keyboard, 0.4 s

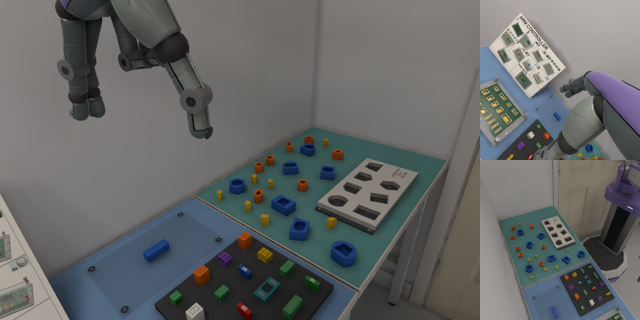R -85 74 226, 0 100 0, -90 0 44, 93, tips 15 -10 122, 24 103 119, 6 105 123, -9 32 78, -19 32 70. Base. Camera 1272, -3 47 88, 100 6 0

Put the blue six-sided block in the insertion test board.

> a1 f1 s2 B 22 99 -10.0
